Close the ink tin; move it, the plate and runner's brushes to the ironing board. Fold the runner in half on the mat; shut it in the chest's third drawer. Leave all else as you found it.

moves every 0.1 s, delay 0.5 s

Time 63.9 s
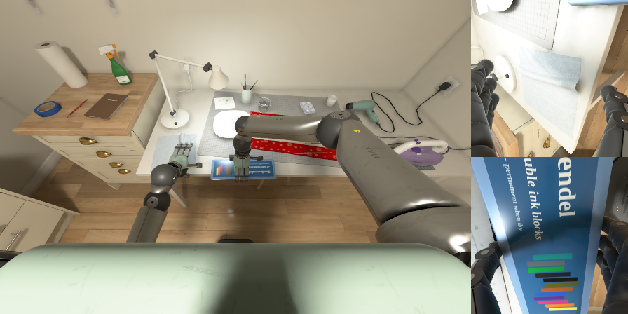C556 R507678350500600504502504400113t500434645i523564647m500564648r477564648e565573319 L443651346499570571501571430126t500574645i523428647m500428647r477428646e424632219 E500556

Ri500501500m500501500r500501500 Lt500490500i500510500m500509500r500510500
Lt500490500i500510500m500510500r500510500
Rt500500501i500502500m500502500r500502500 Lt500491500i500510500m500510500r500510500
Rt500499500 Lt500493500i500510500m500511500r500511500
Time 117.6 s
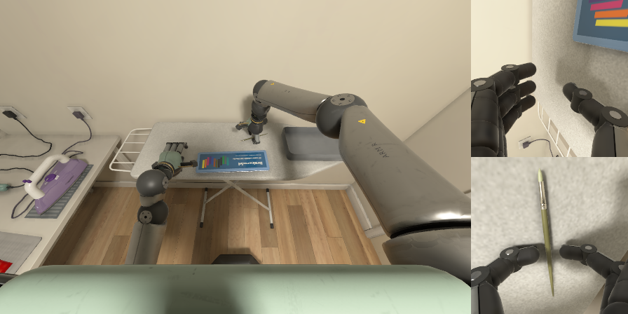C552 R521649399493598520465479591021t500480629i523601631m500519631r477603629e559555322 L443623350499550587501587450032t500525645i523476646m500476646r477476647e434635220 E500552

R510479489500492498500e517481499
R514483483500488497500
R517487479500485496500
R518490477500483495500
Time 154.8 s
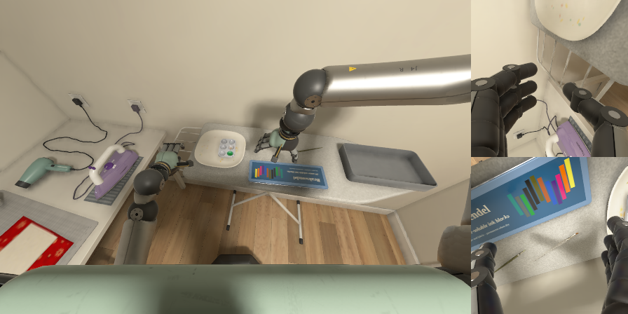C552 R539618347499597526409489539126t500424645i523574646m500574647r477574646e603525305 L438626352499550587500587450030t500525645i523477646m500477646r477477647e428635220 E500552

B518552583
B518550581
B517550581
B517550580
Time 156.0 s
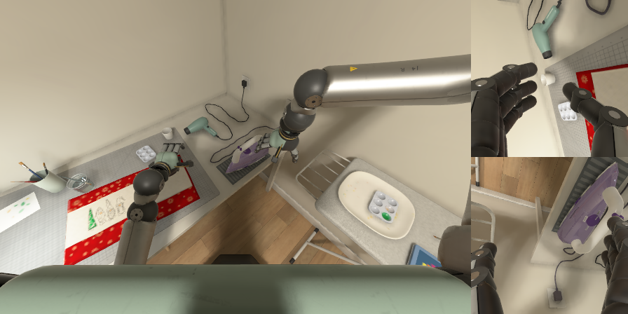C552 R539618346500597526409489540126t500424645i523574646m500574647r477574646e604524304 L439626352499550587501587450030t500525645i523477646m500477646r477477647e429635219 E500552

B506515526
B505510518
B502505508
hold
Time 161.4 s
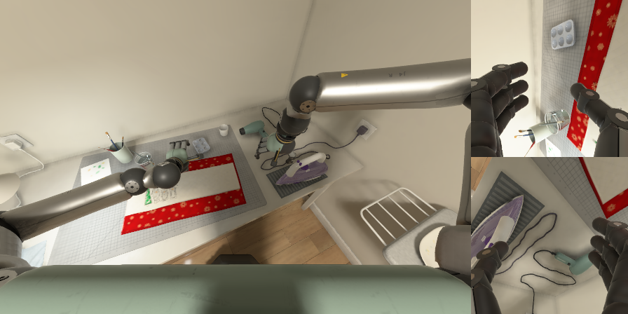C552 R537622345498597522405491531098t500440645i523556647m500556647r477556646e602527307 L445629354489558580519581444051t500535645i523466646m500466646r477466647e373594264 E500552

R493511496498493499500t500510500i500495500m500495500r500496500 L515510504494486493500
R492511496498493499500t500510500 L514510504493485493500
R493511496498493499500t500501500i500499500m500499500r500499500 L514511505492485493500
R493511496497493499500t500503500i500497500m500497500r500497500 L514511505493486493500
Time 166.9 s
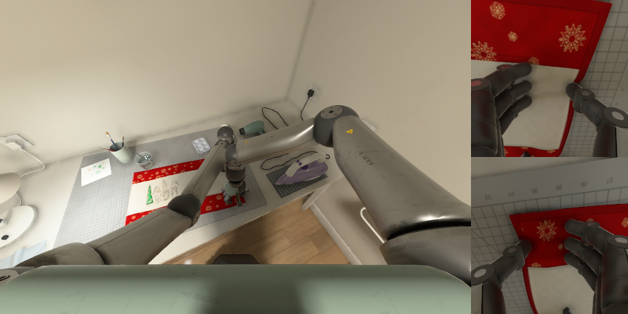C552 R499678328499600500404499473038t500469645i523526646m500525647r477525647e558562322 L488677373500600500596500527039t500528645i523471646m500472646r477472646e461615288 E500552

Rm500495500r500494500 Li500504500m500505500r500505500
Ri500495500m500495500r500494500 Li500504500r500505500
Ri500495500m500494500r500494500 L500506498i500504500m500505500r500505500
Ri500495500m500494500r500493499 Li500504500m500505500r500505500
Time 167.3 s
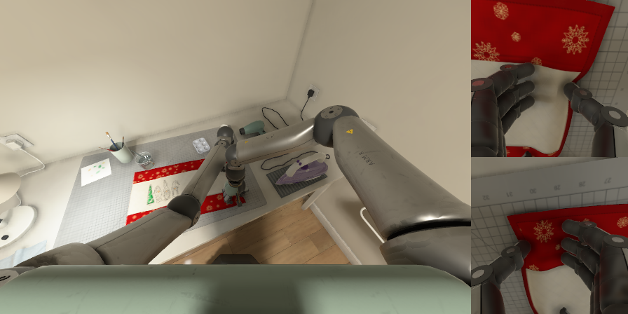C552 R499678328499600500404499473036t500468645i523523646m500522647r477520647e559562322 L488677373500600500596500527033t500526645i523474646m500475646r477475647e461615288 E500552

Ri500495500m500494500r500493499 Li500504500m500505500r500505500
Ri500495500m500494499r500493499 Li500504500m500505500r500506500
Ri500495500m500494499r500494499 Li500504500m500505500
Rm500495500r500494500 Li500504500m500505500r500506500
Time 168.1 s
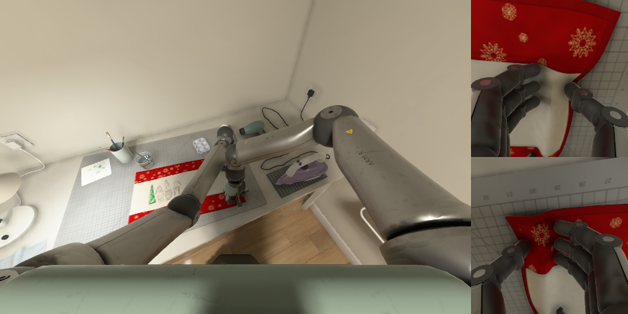C552 R499678328499600500404499473027t500468645i523514646m500512647r477511647e559562322 L488677374500600500596500527027t500527645i523482646m500482647r477482647e461615288 E500552

Ri500495500m500495500 Li500504501m500505500r500501500
Ri500499500m500494500 Li500505500m500506499
Rt500505499i500498499m500497499r500497499 Li500505500m500506500
Rt500514497i500495498m500494497r500493498 Li500506500m500506500
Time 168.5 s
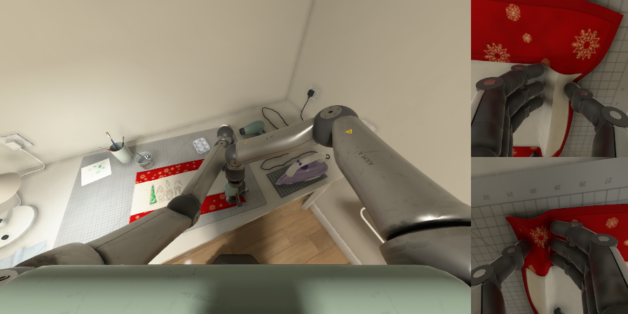C552 R499678328499600501404499473022t500468645i523510646m500508647r477507647e558562322 L488677374500600500596500527023t500527645i523486646m500486647r477487647e461615288 E500552

Rt500522493i500491496m500491495r500489495 Li500505500m500503500
Rt500522493i500490496m500490495r500489495 Li500506500m500500499
Rt500517494i500492497m500490496r500491496 Li500506500
Ri500494498r500494498 Lt500499500i500501500m500501500r500501500
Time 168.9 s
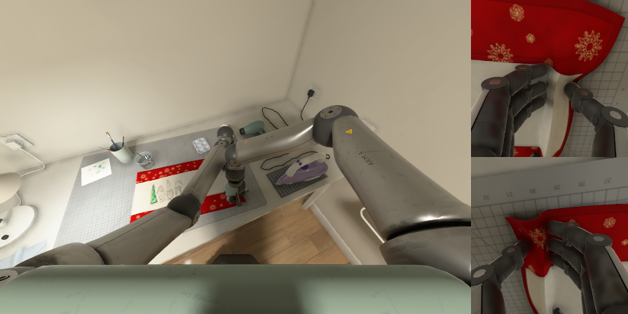C552 R499678328499600500404499473019t500468646i523506646m500504647r477507647e558562322 L488677374500600500596500527019t500527645i523489647m500490647r477488647e461615288 E500552

Rm500490497r500495499 Lt500491497i500504497m500505498r500505498
Rt500514495i500496499m500489497 Lt500483494i500507496m500509497r500509497
Ri500496499r500495498 Lt500478491i500510495m500511495r500511495
Ri500496499 Lt500483494r500508497
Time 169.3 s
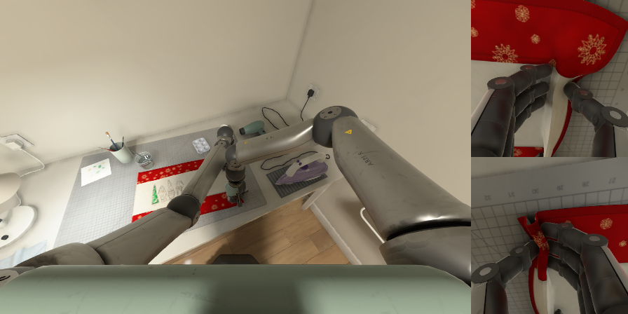C552 R500679328500600500404500473002t500481642i523498643m500500644r477497643e558562321 L488677373500600500596500527017t500527645i523494647m500492647r477488647e461615287 E500552

Rt500515494r500495498 Lt500486495i500506498m500509497r500505498
Ri500496499
Rt500516494 Li500504499r500503499
Lt500486495m500510497r500504499
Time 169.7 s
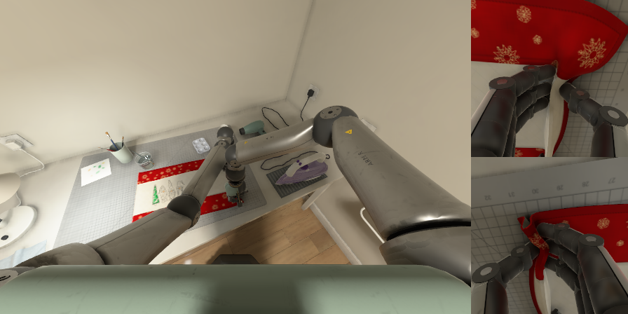C552 R499678328500600500404500473001t500481643i523495643m500500645r477495643e558562321 L488677373500600500596500527003t500518642i523499644m500497645r477494645e461616287 E500552

R502503499i500497498 L499503498t500486494i500504498
R501499498 L498499498i500504498m500511497
R500494498 L497495498t500485494r500504499
R496487497m500489495 L494487498i500504499m500511496
R493481496t500516494i500497499 L491480497i500504499m500512495
R486480494e490488501 L485479495t500485493i500504499r500504498
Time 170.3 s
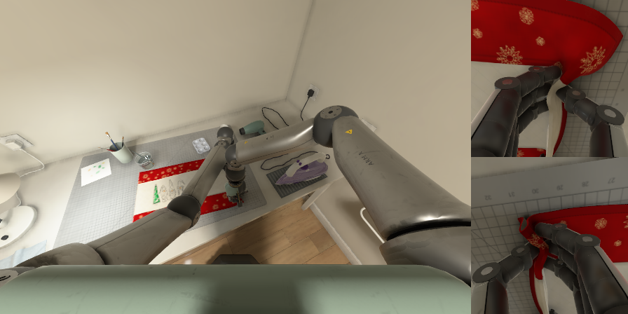C552 R499678328499600500404500473001t500481643i523493643m500500645r477493643e558562321 L488677373500600500596500527002t500516643i523504643m500496645r477499643e461616287 E500552

R480481492e482489501 L480481494m500514494r500505498
R482486493i500498499 L481485494
R487490495 L485489496
R493495496 L492493498
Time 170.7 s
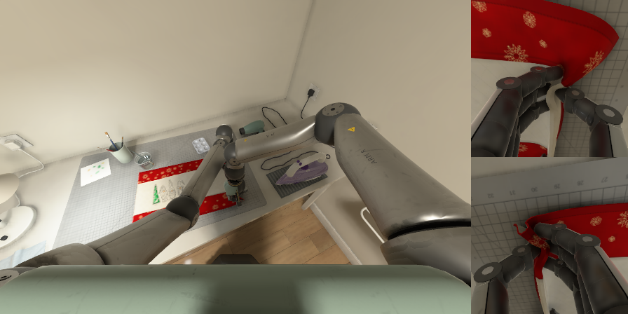C552 R498675327500600500404500473001t500482643i523492642m500501646r477494643e558560321 L487674372500600500596500527002t500515643i523506643m500496647r477500644e459616286 E500552

hold
R501500498 Lt500484493
hold
hold
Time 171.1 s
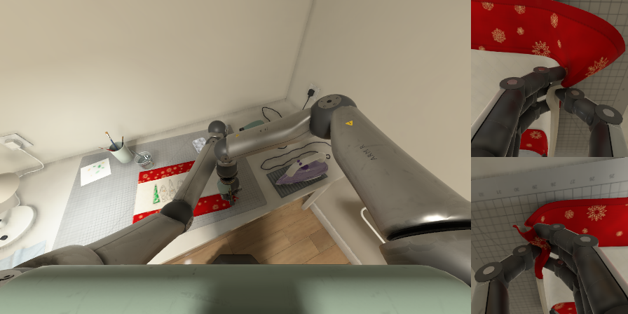C552 R492667325500600500404500473001t500483643i523491642m500501647r477494643e554555321 L480666370501600500596499527002t500515643i523509642m500496647r477501643e455619284 E500552

B498505500
Li500502499 B496515500
B493526500
B490536500
Li500501500 B487545500
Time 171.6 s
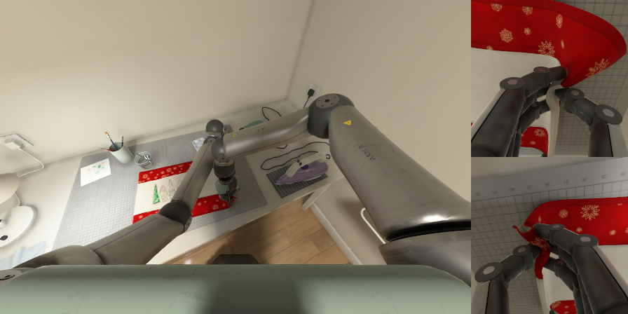C552 R490666325500600500404500473001t500483643i523491642m500501647r477494643e552555321 L478666369500600500596500527002t500515643i523509642m500495647r477501644e454620283 E500552

B485552500
B484557500
B483561500
B482563500
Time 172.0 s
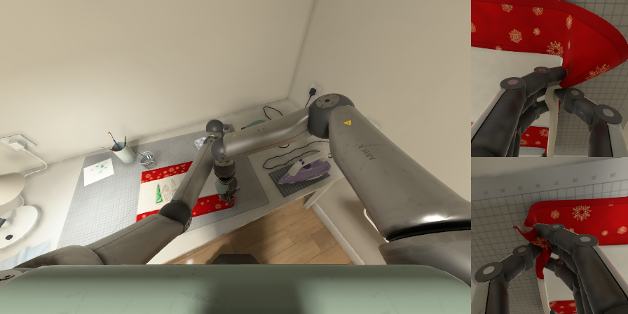C552 R489666324499600500404499473001t500483643i523491642m500501647r477494643e550555321 L478666369500600500596500527002t500515643i523509642m500495647r477501644e452620283 E500552

B482563500
B482563500
B483560500
L500499500 B485553500
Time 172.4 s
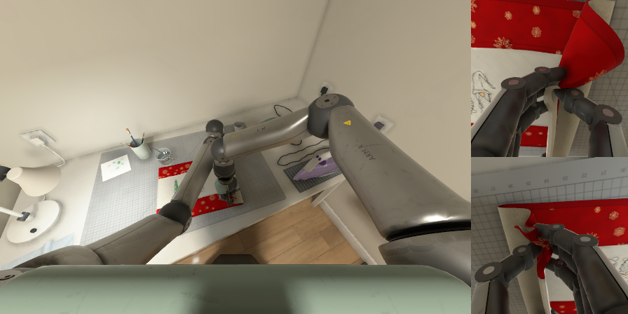C552 R490666324500600500404500473001t500483643i523491642m500501647r477494643e552555321 L478666369500600500596500527002t500515643i523510642m500495647r477501644e454620283 E500552

B487547500
B489540500
B491531500
B494519500
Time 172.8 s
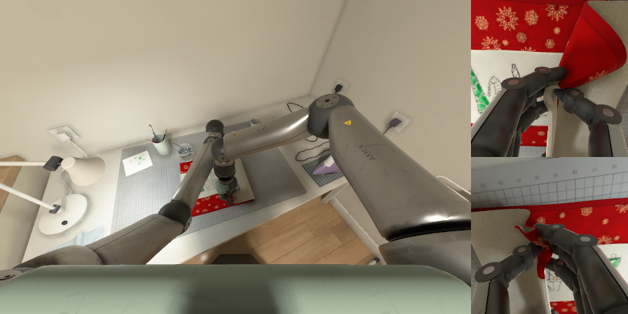C552 R490666324500600500404500473001t500483643i523491642m500501647r477494643e552555321 L478666369500600500596500527002t500515643i523510642m500495647r477501644e454620283 E500552

B497509500
Lm500515494
hold
hold
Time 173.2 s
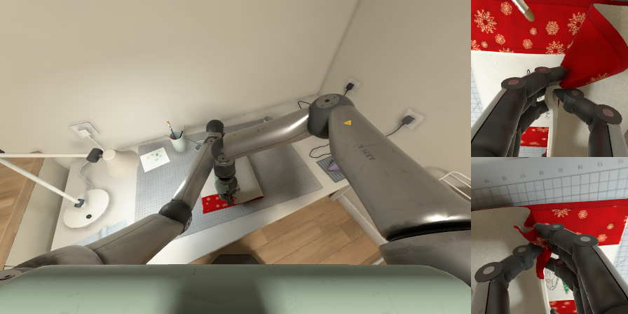C552 R490667325500600500404500473001t500483643i523491642m500501647r477494643e553555321 L479666370500600500596500527002t500515643i523510642m500495647r477501644e455619284 E500552

Lr500505498
hold
R500499498
hold
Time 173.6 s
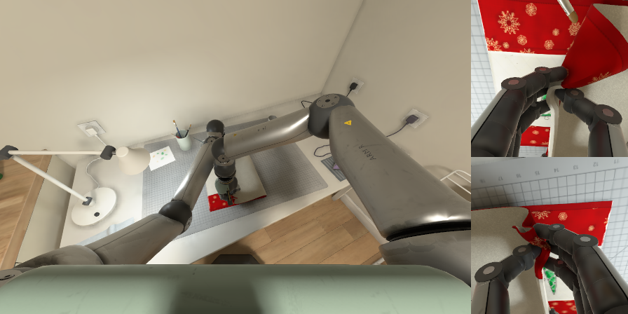C552 R491667325500600500404500473001t500483643i523491642m500501647r477494643e553555321 L479666370500600500596500527002t500515643i523510642m500495647r477501644e455619284 E500552

hold
R500499499 L500499499
R500499499
hold
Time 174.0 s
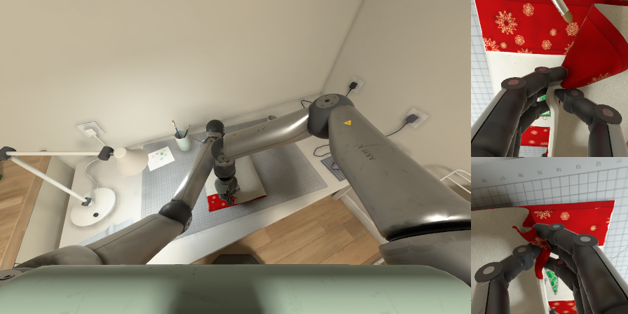C552 R490667325500600500404500473001t500483643i523491642m500501647r477494643e552555321 L479666369500600500596500527001t500514643i523510642m500495647r477501644e454620283 E500552

hold
R497502498 L496501498
R492505496 L490505497
R485508495 L483509495
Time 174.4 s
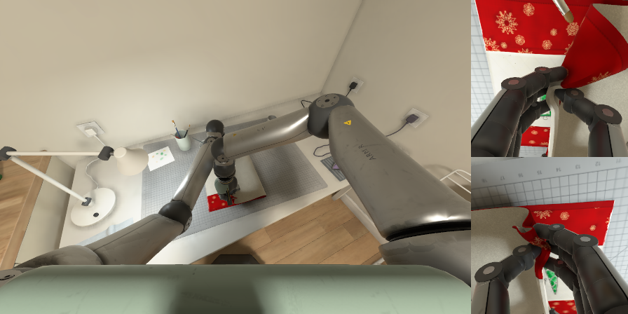C552 R490666325500600500404500473001t500483643i523491642m500501647r477494643e552555321 L478666369500600500596500527001t500514643i523510642m500495647r477501644e454620283 E500552

R500499499 L500499499
hold
hold
hold
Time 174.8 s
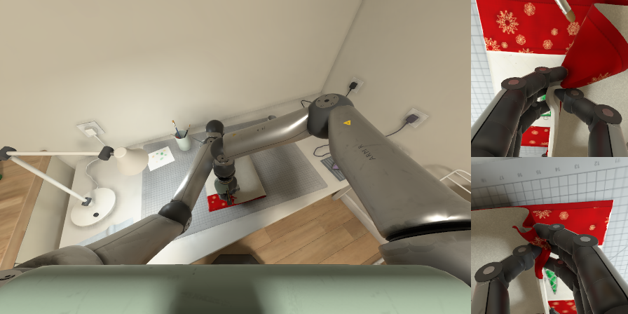C552 R489667325500600500404500473001t500483643i523491642m500501647r477494643e551555321 L478666369500600500596500527001t500514643i523510642m500495647r477502644e453620283 E500552

hold
hold
hold
R497502498499500504500 L496501498
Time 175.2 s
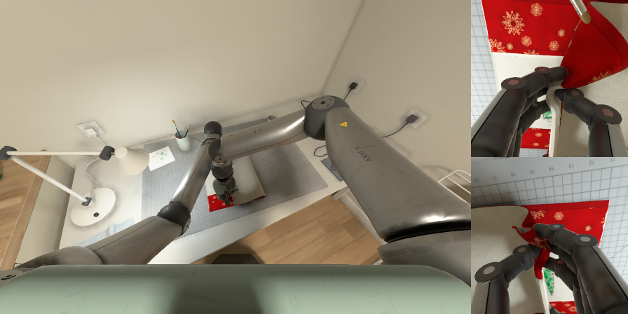C552 R489667324500600500404500473001t500483643i523491642m500501647r477494643e551556321 L477667369500600500596500527001t500514643i523510642m500495647r477502644e453621282 E500552

R493504497498500508500 L491503497
R490506495496500512500 L486506496
R487508495496500514500 L483508496
R488510496497500512500 L485510496
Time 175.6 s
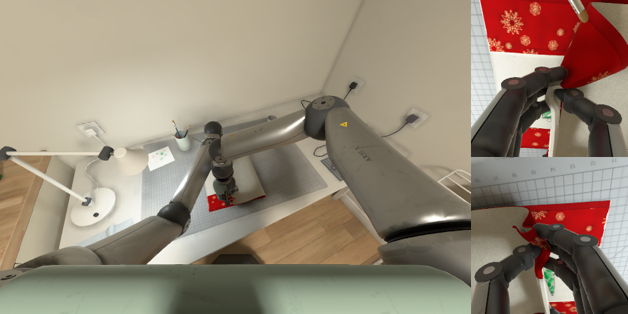C552 R488667324500600500404500473001t500483643i523491642m500501647r477494643e551556321 L476667369500600500596500527001t500514643i523510642m500495647r477502644e453621282 E500552

R490510496498500508500t500515493 L489510497
R493509496 L492509497500499500500
R497507497 L495507498
R499503498
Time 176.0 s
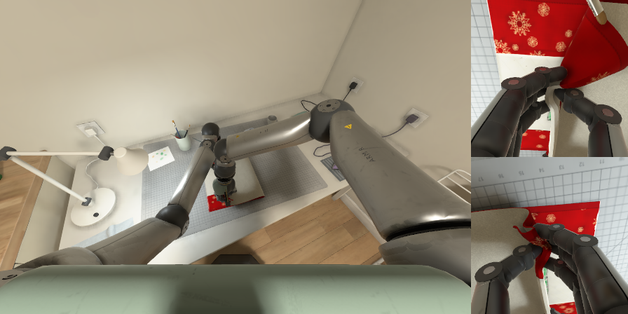C552 R485669323489599497404489473001t500483643i523491642m500501647r477494643e556559321 L473669368500600500596500527001t500514643i523510642m500495647r477502644e451622281 E500552

hold
hold
hold
Rt500508498i500508504m500496499r500504502
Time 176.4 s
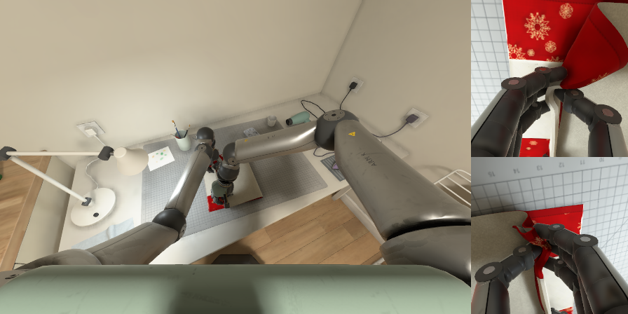C552 R480673322477597493407476473001t500483643i523491642m500501647r477494644e560565320 L468673366500600499596500527001t500514643i523510642m500495647r477502644e449624278 E500552

Rt500481508i500536511m500528507r500529510
R500500499500500500500t500451505i500564509m500557504r500562507
Rt500446501i500565502m500559500r500565501
Rt500447493i500548495r500544496 Lm500516493
Rt500452487i500526494m500521495r500523495
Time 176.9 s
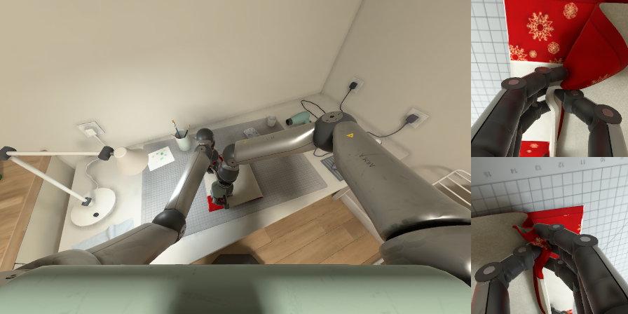C552 R480674322477597493407476473001t500483643i523491642m500502647r477494644e560566320 L467674366500600500596500527001t500514643i523510642m500495647r477502644e449624278 E500552

Rt500459484i500514495m500514495r500515495
Rt500469485r500510497
Rt500478487
Rt500487491 Lt500487495i500498501m500513495r500501500
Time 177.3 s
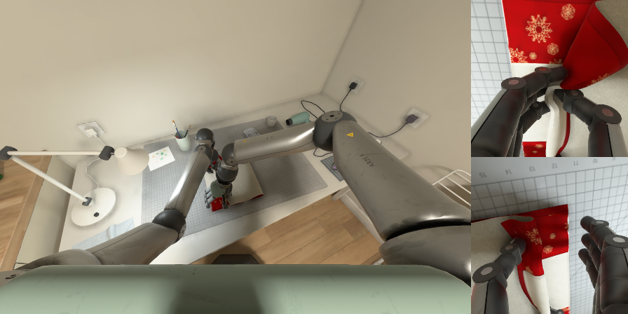C552 R479673322476597494407476473083t500455652i523554652m500555652r477554652e560565321 L467674367500600500596500528001t500514643i523510642m500495648r477503643e450624279 E500552

Rt500494496m500501500 Lt500507505i500481509m500490504r500481508
Rt500499500 Lt500540508i500439511m500458505r500452510
Rt500503502 Lt500556503i500429504m500436499r500432503
Rt500507505 Lt500551498i500444496m500451497r500450498
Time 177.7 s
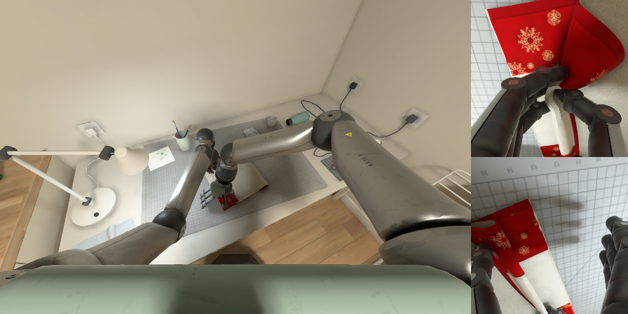C552 R479674322478597494407477473126t500418641i523573647m500572647r477573647e558565320 L467675367500600499596500528001t500514643i523510642m500495648r477504643e450624279 E500552

Rt500509506 Lt500542490i500467493m500473495r500471495
Rt500511507 Lt500527490i500483495m500485495r500483495
Rt500513507 Lt500511496
Rt500514507 Lt500501500
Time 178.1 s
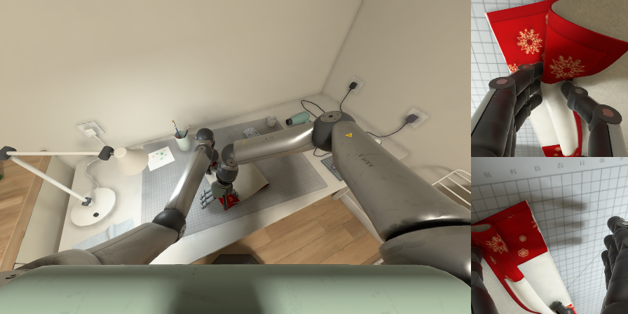C552 R480674322478597494407477473126t500411637i523574646m500574646r477574647e559565320 L467674367500600500596500528043t500532650i523473654m500471654r477473653e449624278 E500552

Rt500515508 Lt500496501
R498502498t500515507i500498500m500499500r500499500 Lt500494502i500501500m500501500r500500499
R494501497t500514504i500495500m500495500r500495500 L496500498t500493501i500504500m500505500r500504500
R489500496t500515503i500492500m500492500r500492500 L490500497t500491500i500508500m500508500r500507500
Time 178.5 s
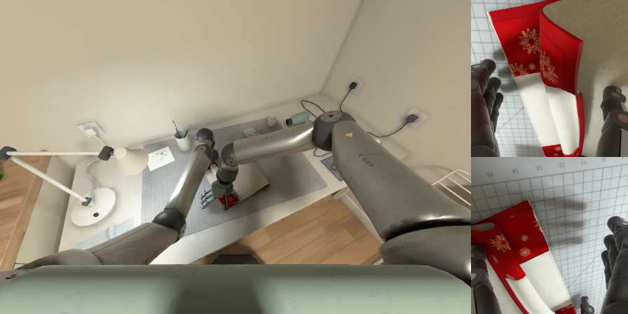C552 R480674322479598494406478473126t500414639i523574646m500574647r477574647e559565320 L467674367500600500596500528126t500579643i523429647m500430648r477430648e449624278 E500552

R483498494499500504500t500516502i500490500m500491500r500490500 L483499495t500490500i500510500m500509500r500509500
R479496493t500514502i500490500m500490500r500490500e488500500 L478499493t500490500i500510500m500510500r500510500
R477494492t500512501i500490500m500490500r500490500e486500499 L477500492t500492500i500510500m500510500r500510500
R478493493500500502500t500509501i500490500m500489500r500490500e485501499 L477499493t500493500i500510500m500511500r500511500
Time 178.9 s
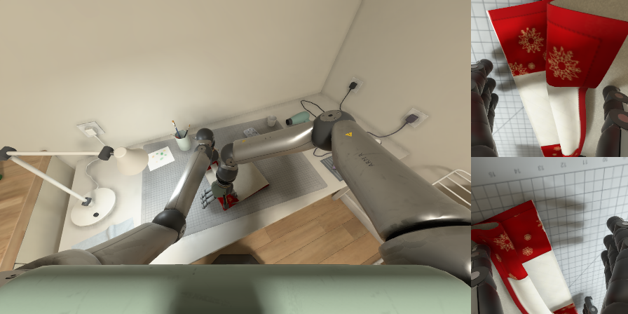C552 R480674322479598494406479473126t500418642i523573646m500573647r477573647e558565320 L467674367500600500596500528126t500575645i523428647m500428647r477427647e449624278 E500552

R479495493499500502500t500507500i500489500m500489500r500489500 L478500493t500494500i500511500m500511500r500511500
R481497495499500502500t500506500i500489500m500489500r500489500 L481500493t500493500i500511500m500511500r500511500
R482498495500500503500t500507500i500488500m500489500r500489500 L482499494t500493500i500511500m500511500r500511500
R484499494500500503500t500508500i500488500m500489500r500489500 L482499494t500492499i500511500m500511500r500511500
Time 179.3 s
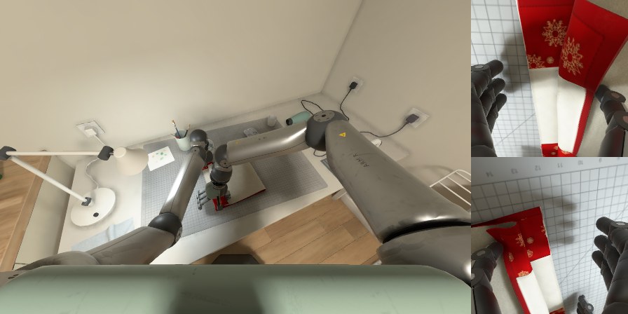C552 R473672320477597493407476473108t500434645i523560647m500561647r477561647e554565320 L460674364500600500596500528106t500564646i523440647m500440647r477439647e446625276 E500552

R484499493t500510500i500495500m500490500r500490500 L482499494t500491499i500510500m500505500r500510500
R484499494499500502500t500510500i500495500m500495500r500495500 L484499494t500490500i500505500m500505500r500505500
R483499494499500503500t500511500i500496500m500496500r500496500 L483500494t500490500i500503500m500504500r500504500
R484499495500500503500t500510500 L483499494t500490500
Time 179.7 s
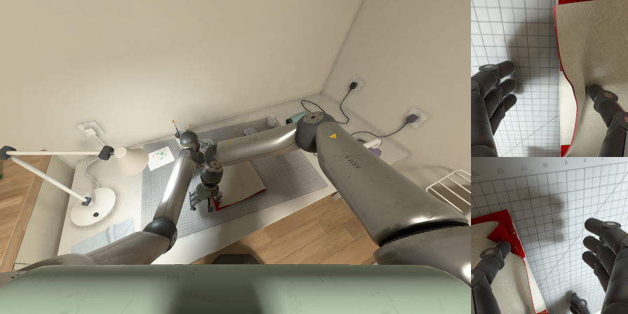C552 R464671317474596492407473473087t500443645i523547647m500547647r477548647e548565319 L451675362501600500596499528085t500556646i523453647m500453647r477452647e443627273 E500552

R489491496500500502500t500499500i500499500 L489495496t500498499i500504499r500503499
R496482498t500506499i500494499m500493499r500493499 L496490498t500500499i500501500r500501500
R501480499t500502499i500499500m500500499r500500499e503486503 L501489499t500498500
R503484499t500504499m500501500r500501500 L503490500t500497500i500501500m500502500r500501500
